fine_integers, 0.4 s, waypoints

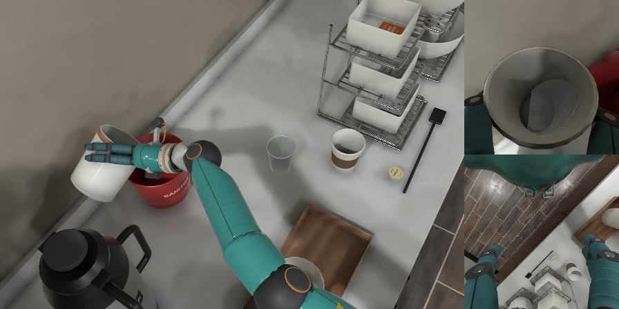R 304 13 370, 0 0 -100, 0 100 0, 126, tips 0 -75 146, 12 74 147, -12 74 147. L 643 749 236, 47 81 -35, 28 -51 -81, 101, tips 0 58 146, 12 -62 149, -12 -59 147. Camera 28 553 1016, 58 -6 -81, -19 -98 -7
30432,1346,37049,25,31413,-6,12610,0,-7487,14559,1151,7361,14675,-1151,7361,14675,64275,74882,23591,-19879,87,-6941,10130,0,5804,14649,1151,-6166,14887,-1151,-5907,14694

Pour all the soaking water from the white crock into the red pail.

30374,1273,37057,40,31407,5,12610,0,-7487,14559,1151,7360,14675,-1152,7360,14675,64421,74564,23500,-19018,795,-6254,8600,0,2666,14558,1152,-5603,15009,-1151,-2418,14595
